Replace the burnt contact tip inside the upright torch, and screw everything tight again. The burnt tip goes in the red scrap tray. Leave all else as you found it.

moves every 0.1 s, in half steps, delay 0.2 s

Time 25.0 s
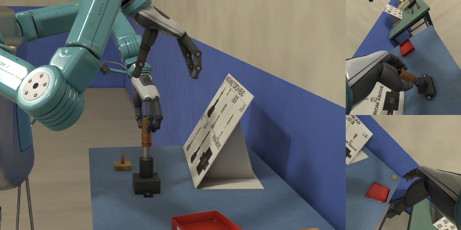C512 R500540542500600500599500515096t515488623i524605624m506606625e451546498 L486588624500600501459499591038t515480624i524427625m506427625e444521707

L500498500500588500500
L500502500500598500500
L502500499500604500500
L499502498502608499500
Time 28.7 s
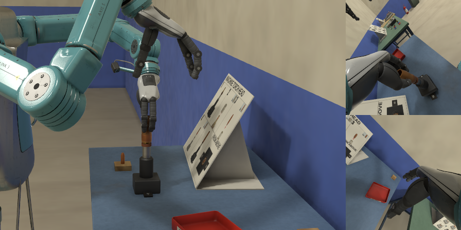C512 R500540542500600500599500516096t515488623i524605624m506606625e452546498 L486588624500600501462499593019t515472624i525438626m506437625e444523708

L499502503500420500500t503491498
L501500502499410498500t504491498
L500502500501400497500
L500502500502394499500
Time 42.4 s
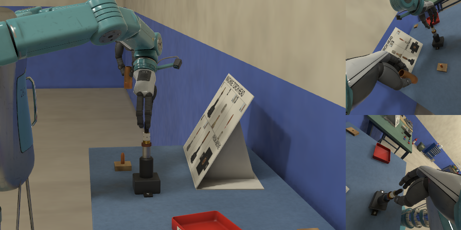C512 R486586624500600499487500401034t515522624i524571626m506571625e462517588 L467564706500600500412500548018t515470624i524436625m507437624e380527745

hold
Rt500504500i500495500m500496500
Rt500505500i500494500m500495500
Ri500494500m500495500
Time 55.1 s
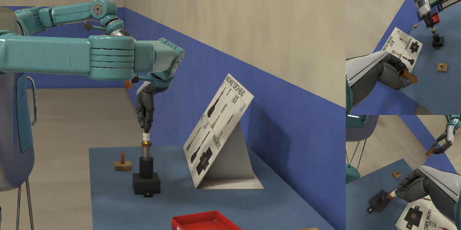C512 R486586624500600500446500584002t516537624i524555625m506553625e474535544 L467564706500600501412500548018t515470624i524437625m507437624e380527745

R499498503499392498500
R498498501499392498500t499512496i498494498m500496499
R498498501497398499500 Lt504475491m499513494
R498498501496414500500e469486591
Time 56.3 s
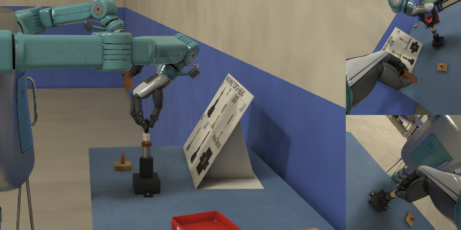C512 R486586625500600501406500466002t515537624i524554625m506553625e468534581 L467564707500600501412500548018t516470624i524437625m506438624e380527745

R500500500500510500500t500499500i500502500m500502500
R500500500500522500500t500499500i500502500m500503500
R500500500500542500500t500498500i500503500m500503500
R502500499500562500500t500492500i500509500m500510500
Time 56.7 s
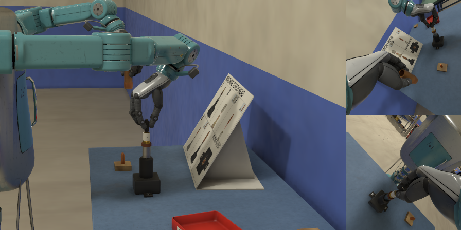C512 R486586625500600500404500471006t516535624i524557625m506554625e469534579 L467564707500600500412500548018t516470624i524437625m506438624e380527745

R502500499500584500500t500490500i500509500m500511500e524504414 Lt501475491
R500502500500600500500t500493500
R497500499500606500500t500498500
R497500499501606502500e506498382
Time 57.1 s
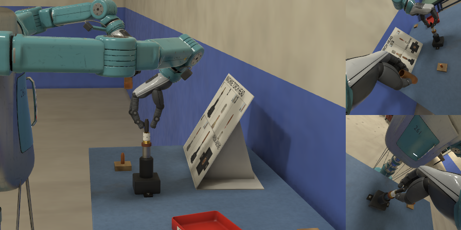C512 R486586625501600500402501522023t516527624i524565625m506564625e473535562 L467564707500600500412500548018t516470624i524437625m506438624e380527745

R501498497503604501500
R501498497502604499500
R500500500502604499500e489462422
R498498501502598499500e487434445
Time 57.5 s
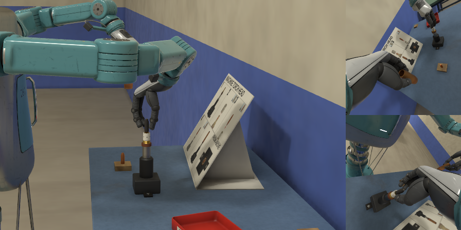C512 R486586624500600499445501584025t516526624i524566625m506567625e473533540 L467564707500600500412500548018t515470624i524437625m506437624e380527745

R499498498502584499500
R499500498503572501500e489432489
R499500498503568501500e493458499
R497500499500572500500e500508496
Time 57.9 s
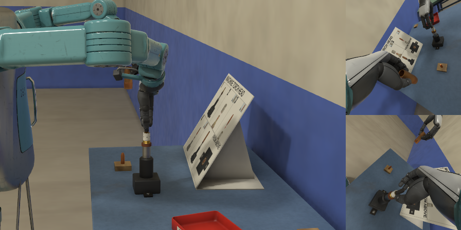C512 R486586624500600499515501599025t516527624i524567625m506567625e471520532 L467564707500600500412500548018t515470624i524437625m506437624e380527745

R500500500500578500500e507542501
R503498501502584499500
R503500501500594500500
R501500502500602500500e512498573
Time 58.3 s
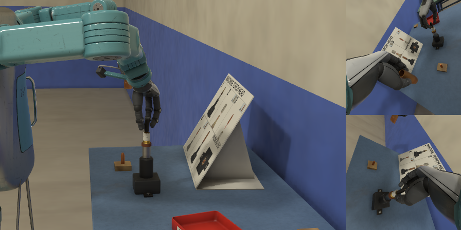C512 R486586624500600499559501581025t516527624i524567625m506567625e472523533 L467564706500600501412500548018t515470624i524437625m506437624e380527745

R501500502499606498500
R503500501499606498500
R500502500498606501500e499498600
R498502501498606501500
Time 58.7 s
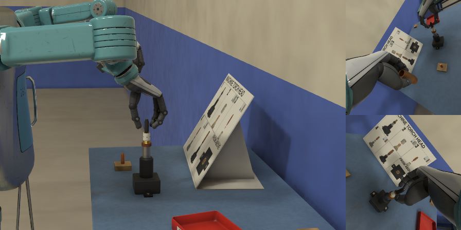C512 R486586624500600501598500519025t516527624i524567625m506567625e474525550 L467564707500600501412500548018t515470624i524437625m506437624e380527745

R498500501497606499500e485488598
R498500501498606501500
R500498500497606499500
R500502500498606501500e481524567
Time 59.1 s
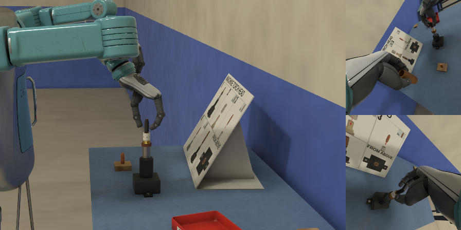C512 R486586624500600501584500445025t516527624i524567625m506567625e471524569 L467564707500600501412500548018t515470624i524437625m506437624e380527745

R500502500498604501500e477504560
R498500501500592500500e480492550
R498500501500566500500e484488535
R500500500500546500500e478454535
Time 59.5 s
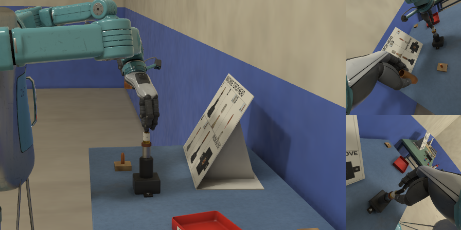C512 R486586624499600500521500402025t516527624i524567625m506567625e467526582 L467564707500600501412500548018t515470624i524437625m506437624e380527745

R500500500500534500500e471438534
R502496499499520498500
R500498500500506500500
hold
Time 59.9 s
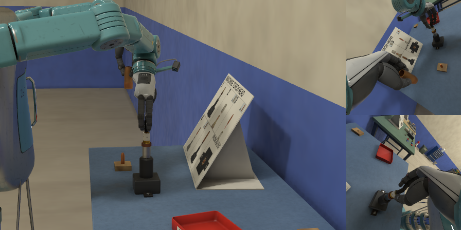C512 R486586625500600500488500401025t516527624i524567625m506567625e463518588 L467564707500600501412500548018t515470624i524437625m506437624e380527745

hold
Rt499505500i500495500m501496500
Rt499506500
Ri500495500m500496500
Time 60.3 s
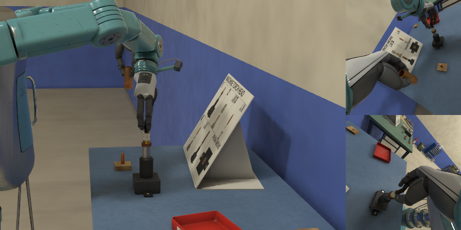C512 R486586625500600500487500401025t516527624i524566625m506567625e463518588 L467564707500600501412500548018t515470624i524437625m506437624e380527745

Rt500505500i500494500m500496500
Rt500504500i500495500m500496500
Rt500504500i500495500m500496500
Rt500504500m500495500
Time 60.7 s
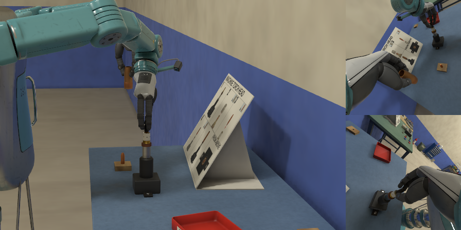C512 R486586625500600500488500401012t515533624i524560626m506562625e463518588 L467564707500600501412500548018t515470624i524437625m506437624e380527745

Rt500502499m499500500
Rt501506498i499497499m500499499
hold
R499500498500490500500t501506498i499496498m500498499
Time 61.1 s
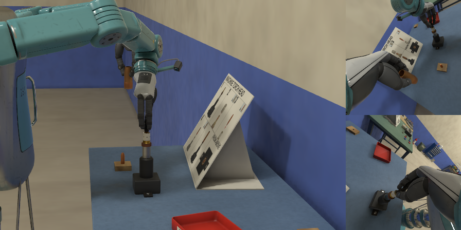C512 R486586625500600500488500401007t515536624i524556626m506558625e463518588 L467564707500600501412500548018t515470624i524437625m506437624e380527745

R499500498500466500500e511502485
R499500498500440500500t500506499e520510465
R499500498500414500500t500508498i500496499m500498500e528518449
R499500498500398500500t500510497m500498499e533530438 Lt501475491
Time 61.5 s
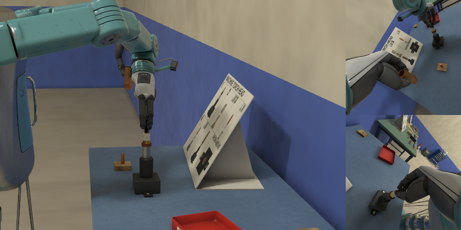C512 R486587625500600500511500401005t516536624i523556625m506557624e465519584 L467564707500600500412500548018t515470624i524437625m506437624e380527745

R500500500500394500500t500511496i499495499m500497499e533542425
R502498499502394499500t500512496i498494498
R501498497502394499500t500512496m500496499
R501498497500392500500
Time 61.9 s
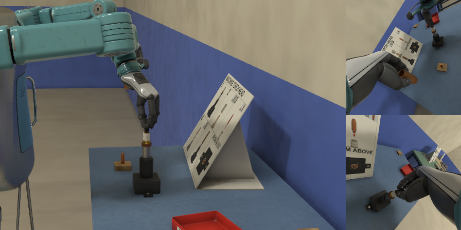C512 R486586625500600500582500443003t516537624i524555625m506556624e471524570 L467564707500600500412500548018t515470624i524437625m506437624e380527745

R501498497500392500500
R501500497500394500500m500497498e505486404
R502500499500394500500
R500498500500392500500e493494407
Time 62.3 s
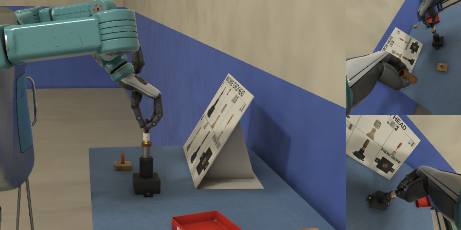C512 R486586624500600500600500508003t516537624i524555625m506555624e473520552 L467564706500600500412500548018t515470624i524437625m506437624e380527745

R500498500501392502500
R500498500501396502500
R501500502503410501500t500512496i499493498m500495498e490494456
R501500502502422499500
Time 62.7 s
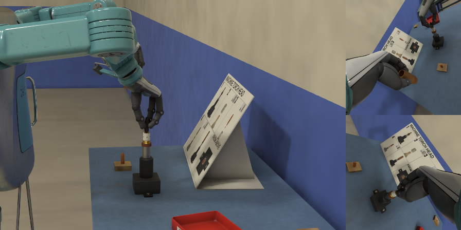C512 R486586624499600499566501576003t516538624i524555625m506556624e472520535 L467564706500600500412500548018t515470624i524437625m506437624e380527745

R501498502502426499500
R501498502500428500500
R502498504500428500500e507554501
R502498504500422500500t499512496i499496498
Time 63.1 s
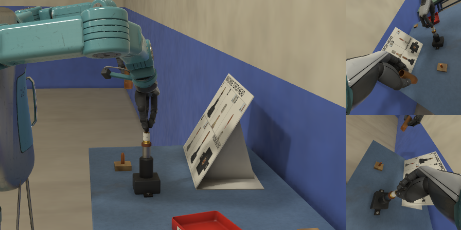C512 R486586624500600500516501599002t515537624i524554625m506556624e471521532 L467564706500600501412500548018t515470624i524437625m506437624e380527745

R501500502500414500500
R499500503500404500500t499510497m500497499
R499500503500398500500e511528582
R499502503500394500500t499511496m500497498
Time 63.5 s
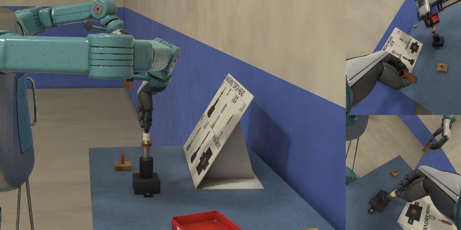C512 R486586624500600500448500585002t515537624i524554625m506555624e473533539 L467564706500600501412500548018t515470624i524437625m506437624e380527745

R499502503500392500500
R498502501498392501500e491498621
R498500501497392499500t499511496m499496498
R498500501497396499500t499512496i498495498
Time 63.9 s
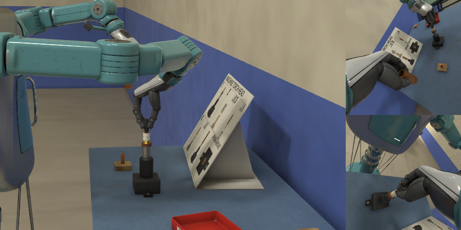C512 R487586624499600501406499533002t516537624i524554625m507555624e473536561 L467564706500600501412500548018t515470624i524437625m506437624e380527745

R496500502497412499500
R496500502497434499500
R496500502497464499500
hold
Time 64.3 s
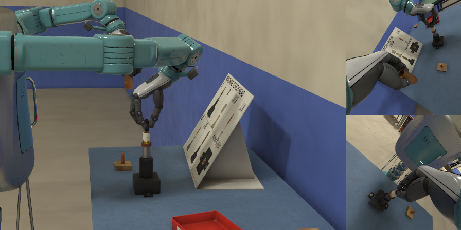C512 R487586624499600501404500471002t515538624i524554625m506555623e468534579 L467564706500600501412500548018t515470624i524437625m506437624e380527745

hold
R500500500500500500500
hold
hold
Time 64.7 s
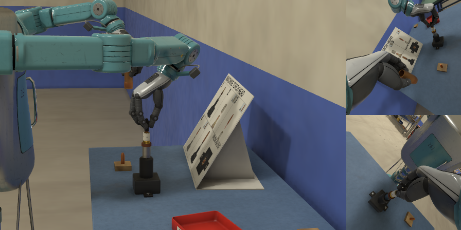C512 R487586624499600501406500466002t515538624i524555625m506555623e468534581 L467564706500600501412500548018t515470624i524437625m506437624e380527745

R498500501
hold
R500500500500500500500
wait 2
Lt503475491m500513493
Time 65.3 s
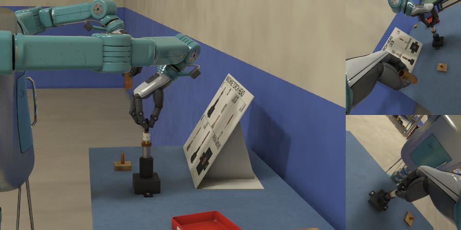C512 R487586624499600502406500466002t515538624i524555625m506555624e468535580 L467564706500600501412500548018t515470624i524437625m506437624e380527745

R498500501497500499500t499507498i499496499m500497499
R496500500495500498500t500501500i500499500m500499500
R494500501495504498500t500499500i500501500m500501500
R496500500497510497500t500499500i500502500m500502500
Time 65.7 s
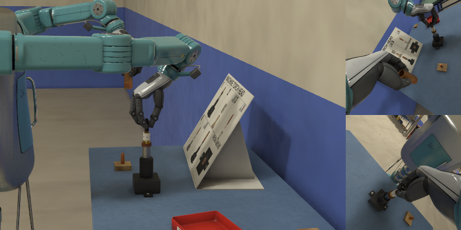C512 R487586624499600502406500467002t515538624i524555625m506555624e468534580 L467564706500600501412500548018t515470624i524437625m507437624e380527745

R497500499497520499500t500499499i500503500m500503500
R497500499498540501500t500499499i500503499m500504500
R500500500500562500500t500493500i500509500m500508501
R502500499500584500500t499491500m500508501e524506414
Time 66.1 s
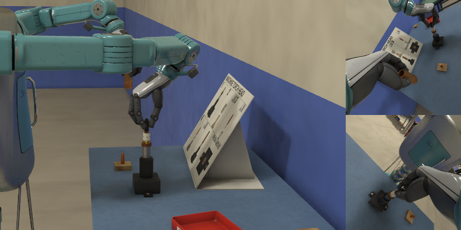C512 R486586625500600500402500483008t516534624i524558625m506558624e469535577 L467564707500600500412500548018t515470624i524437625m507437624e380527745

R503500497500600500500
R500498496500606500500t500497500m501503501
R498498496501606502500e506502382
R501500497501604502500
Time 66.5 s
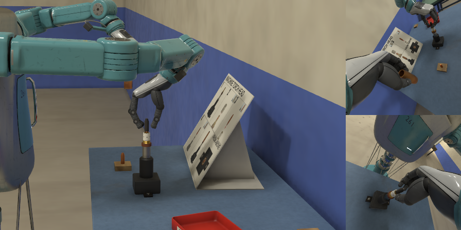C512 R487586625501600500408501540024t515526624i524566625m506566625e474537556 L467564707500600500412500548018t515470624i524437625m507437624e380527745

R502500499500604500500
R500500500502604499500e488468420
R498500501502598499500e487442438
R497500499502586499500
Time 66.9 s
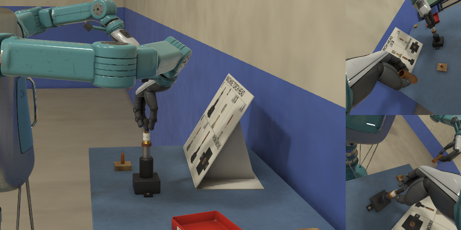C512 R487586624500600499462501593024t515527624i524566625m507566625e473533536 L467564707500600500412500548018t515470624i524437625m507437624e380527745

R497500499503576501500
R499500498501574502500e496472495
R499500498500578500500
R501500502500584500500
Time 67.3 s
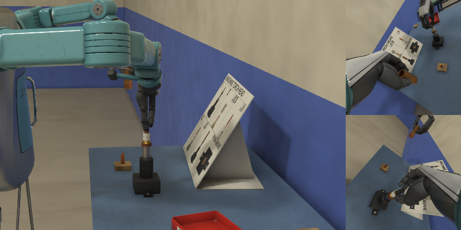C512 R486586624500600500523500597024t515527624i524566625m507566625e471523531 L467564707500600500412500548018t515470624i524437625m507437624e380527745

R502498504502592499500
R502500504500600500500
R501500502499606498500 Lt504475491
R501498502499606498500
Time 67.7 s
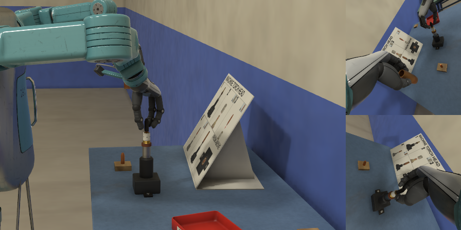C512 R486586624499600500582501557024t515527624i524566625m507566625e473523538 L467564706500600501412500548018t515470624i524437625m507437624e380527745

R501498502499606498500e503504599
R500500500500606500500
R499500498498606501500e490496593
R497500499498606501500e482476590
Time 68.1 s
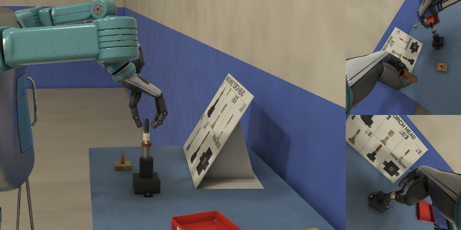C512 R486586625500600501600500493024t515527624i524566625m507566625e474525557 L467564707500600501412500548018t516470624i524437625m507437624e380527745

R498498501498606501500e482506581
R498500501498606501500
R499502498498606501500e480518561
R499502498498602501500e477490558 Lt502474490
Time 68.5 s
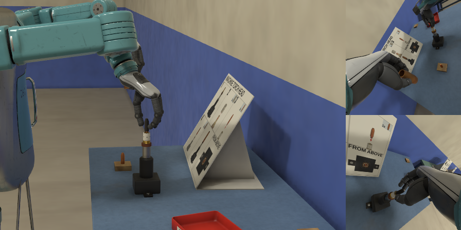C512 R486586625500600501566501425024t515527624i524566625m507566625e470527574 L467564707500600501412500548018t516470624i524437625m507438624e380527745

R498500501500582500500e481488543
R498500501500556500500e485482530
R500500500498540501500e474450535
R502498499499528498500e474446531
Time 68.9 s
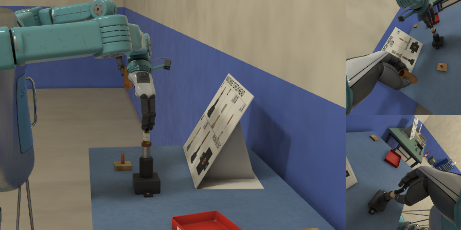C512 R486586625499600500505500400024t515527624i524566625m507566625e466524584 L467564707500600501412500548018t516470624i524437625m507437624e380527745

R501496502501514497500
R500500500
R499502498501500502500
hold
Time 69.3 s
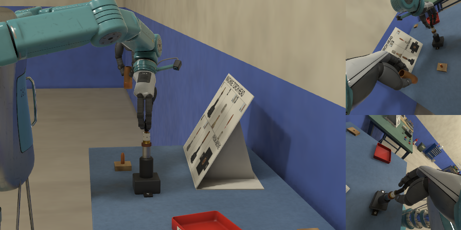C512 R486586625500600500488500401024t515527624i524566625m507566625e463518588 L467564707500600501412500548018t516470624i524437625m507437624e380527745

R500500500t500504500i500495500m500495500
hold
R500500500t500504500i500494500m500495500
Rt500504500i499494500m500495500
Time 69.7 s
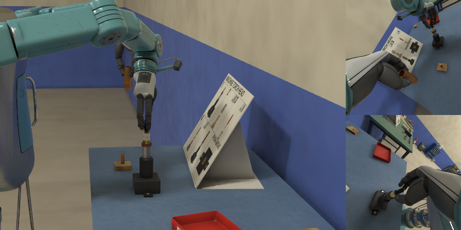C512 R486586625500600500488500401019t515529624i524563626m507563625e463518588 L467564707500600501412500548018t516470624i524437625m507437624e380527745

Ri500494500m500495500
Rt500503500m500495500
Rt500504501
Rt500504501
